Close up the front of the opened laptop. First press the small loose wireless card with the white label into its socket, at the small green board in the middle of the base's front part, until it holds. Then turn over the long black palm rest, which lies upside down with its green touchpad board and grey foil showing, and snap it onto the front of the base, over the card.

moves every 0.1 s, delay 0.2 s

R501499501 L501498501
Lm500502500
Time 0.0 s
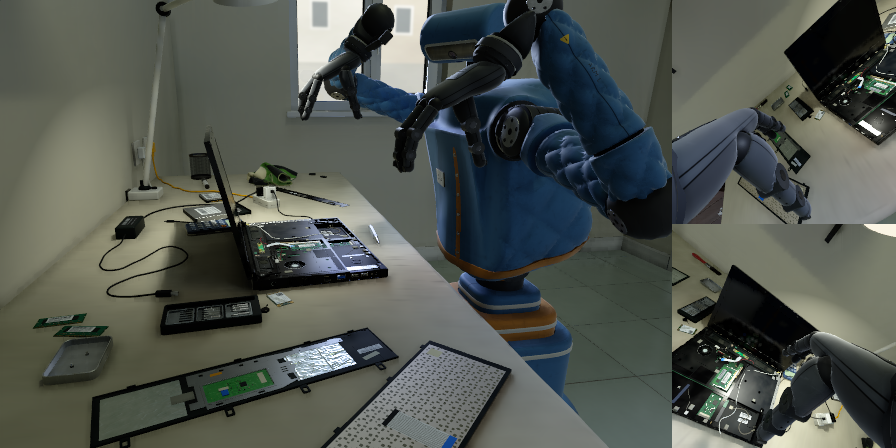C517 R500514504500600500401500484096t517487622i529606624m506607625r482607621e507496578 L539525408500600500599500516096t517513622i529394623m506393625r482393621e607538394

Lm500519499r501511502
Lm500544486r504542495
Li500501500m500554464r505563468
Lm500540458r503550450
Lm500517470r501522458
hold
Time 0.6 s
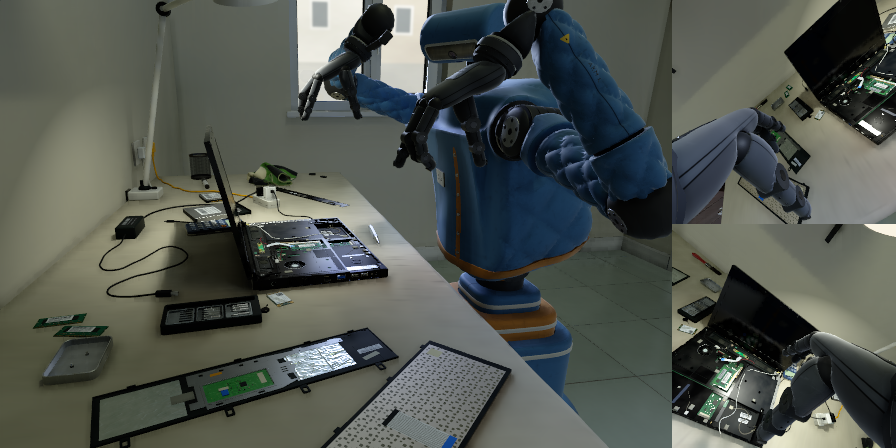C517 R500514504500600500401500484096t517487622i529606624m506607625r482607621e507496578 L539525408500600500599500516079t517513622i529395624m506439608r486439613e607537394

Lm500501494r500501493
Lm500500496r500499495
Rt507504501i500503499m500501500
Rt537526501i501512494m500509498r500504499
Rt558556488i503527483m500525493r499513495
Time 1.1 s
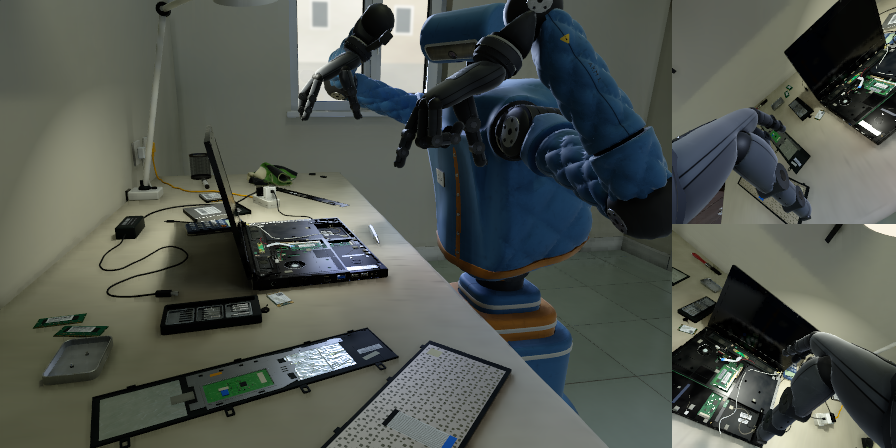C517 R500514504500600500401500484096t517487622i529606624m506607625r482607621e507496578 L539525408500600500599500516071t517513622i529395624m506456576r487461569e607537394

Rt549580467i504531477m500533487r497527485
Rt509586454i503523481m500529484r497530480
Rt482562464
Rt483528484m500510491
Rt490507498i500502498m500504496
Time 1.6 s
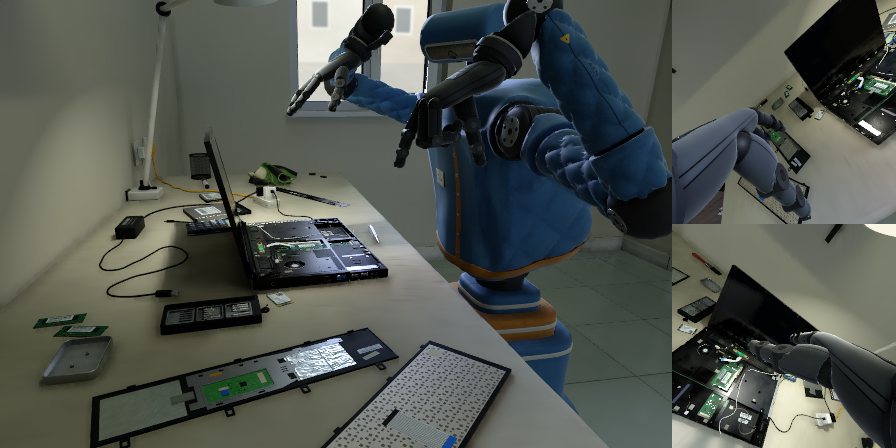C517 R500514503500600500401500484051t582571592i532635605m506642612r479634607e507496578 L539525408500600500599500516071t517513622i529395624m506456575r487460567e607537394

Rt496492508i498480515m500478514r501492507
Rt490478513i494446526m500430518r505452520
Rt480465510i492424519m500403485r508411500
Rt468458500i494439505m500425457r507415461
Rt471465493i497466497r503453449
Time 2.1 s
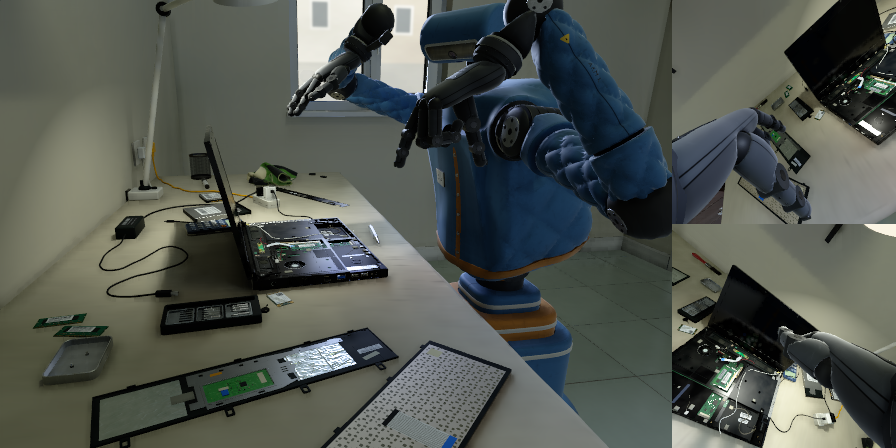C517 R500514504500600500401500484008t560591584i530613621m506618622r480625612e507496578 L539525408500600500599500516071t517513622i529395624m506456575r487460567e607537394

Rt483481494
Rt491492495i500497499m500498493
Rt490497495i500501500m500500495r500499497
R501500503500499500500t496499498i500497499 L498502501500500501500
R501503505500497500500t497500498i500498500r500500499e498500508 L494506501500499502500e505503501
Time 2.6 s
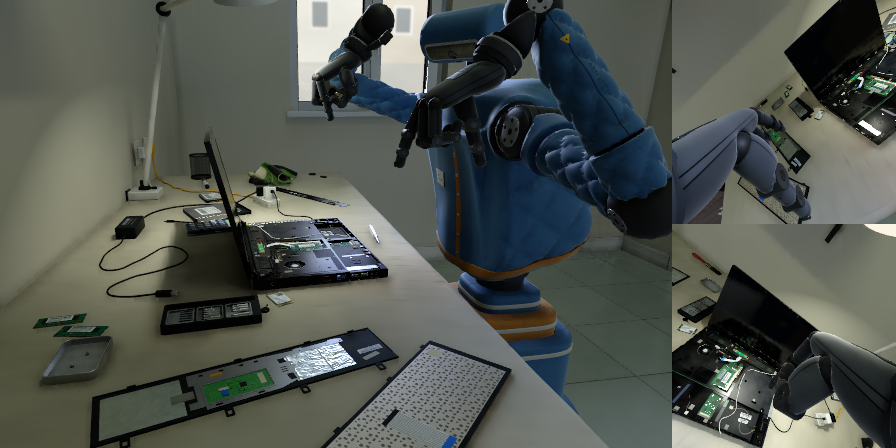C517 R500514504500600500401500484000t528545585i524551625m506543579r487541568e507496578 L539525408500600500599500516071t517513622i529395624m506456575r487460567e607537394

R502509508500494500500t499500498e496500516 L487513500499497504500e507507502
R502514512500491500500e495501523 L480521499499496506500
R502519514499487500500e494504529 L473529498499495508500
R502522516499484500500e495503536 L468534498499494509500i500502501
R503524518500484500500e495507537 L466536498499493510500t500499500i499505501
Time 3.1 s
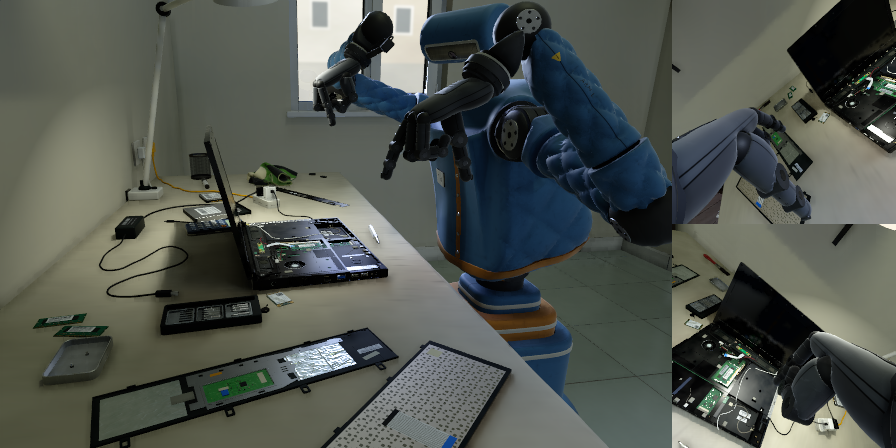C517 R500518506500600500403500478000t524544581i524548624m506544575r487540567e505496584 L535530408496600499598504518071t517513622i529395624m506456575r487460567e609541395

R503524519500484500500e495515532 L464537499499493509500t500495501i499509502m500500499r500500499
R503525518500484499500 L462534503500494507500t500497501i499505501m500500499r500500499
R502524518500484500500 L461529509500494504500t500493502i499506500m500501500r500499500
R502520515500486500500 L467521512500495501500t500489501i499509497m500500501r500500501e488465488
R502513510500491500500 L479512511500496499500t500489500i499510494e489458488
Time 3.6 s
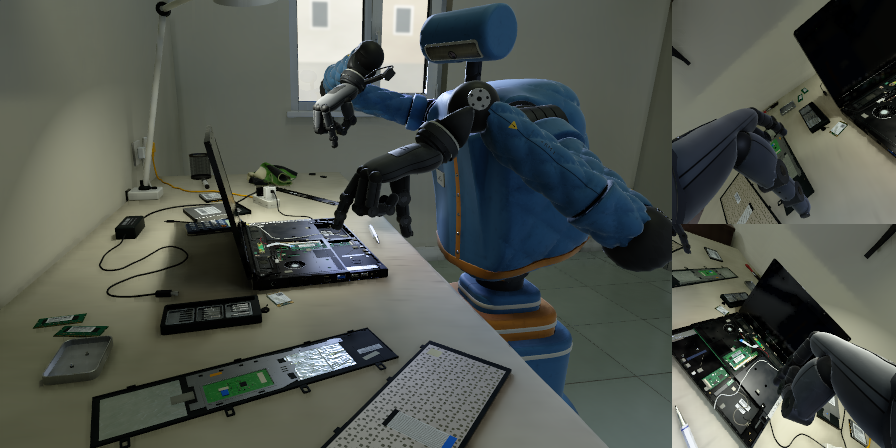C517 R501532515500600500415500448000t524544581i523547624m506544575r487540567e503502603 L513551407480598497593520530064t517510623i528403625m506456574r487460566e609551398

R502508507500494500500 L487506508501497498500t500490495i500508492e488470492
R502507506500495500500 L489505506501497498500t500490489i500505493e483492497
R501506506500495499500 L488504507501497498500t500492495i500503499m500500499r500500499
R501507506500495499500 L488504508501498498500t500491501i499510497m500500497r500500497
R502508507499494500500 L485506510501498498500t500500498i500504493m500500499r500500499e468531510
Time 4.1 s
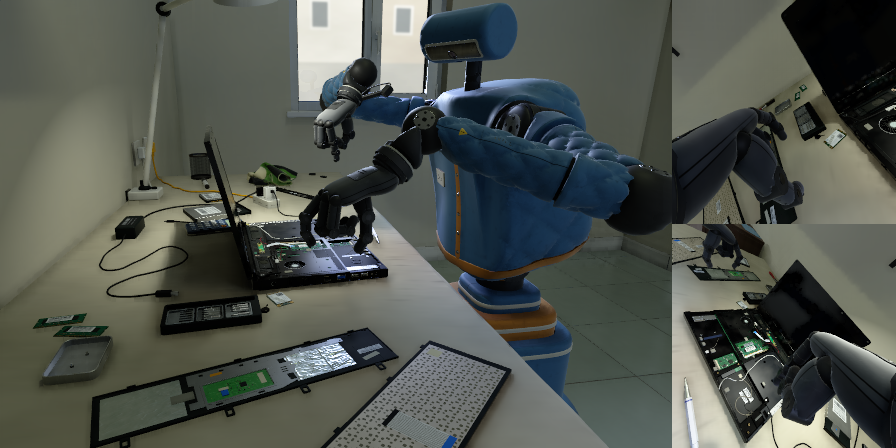C517 R502540520500600500425500434000t524544581i523547624m506544575r487540567e502510612 L502559412483598496592517536042t517494621i527416618m506456575r487460567e602536393

R502514512500491500500 L475510516501496495500t500495489i500507492m500500501r500500501e450537518
R502520515500487500500 L464515524502495492500t500494489i500500495e436534525
R502522516500486500500 L461519526502495492500t500496494i500502499
R502519514500488500500 L466523522501495494500i500501500
R503512509500491500500 L475524515500497496500t500498499i500502499m500500499r500500499
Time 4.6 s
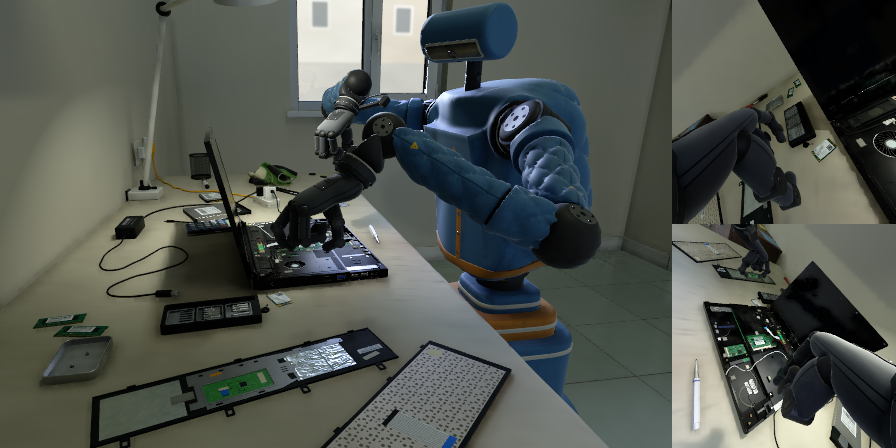C517 R502548525500600500437500422000t524544581i523547624m506544575r487540567e504516620 L489565420492600499590508543026t517483609i527425609m506456575r487460567e580552401

R502507506500494500500 L482523509500498497500t500495499i500504499m500500497r500500497
R501503503 L490518503t500500499i500501500m500501500r500500501
L496512501t500501501m500500501r500500501
L500506500
R501498501
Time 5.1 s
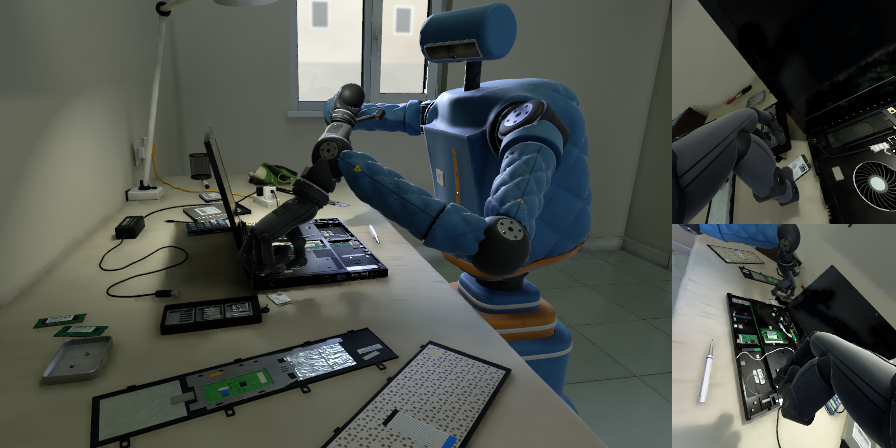C517 R503554530500600500449500414000t524544581i523547624m506544575r487540567e506522627 L476577427501600500588500548020t517479607i526428608m506456573r487460565e565559411

hold
hold
Lt500500499
hold
L501498501
R502498501 L502497501
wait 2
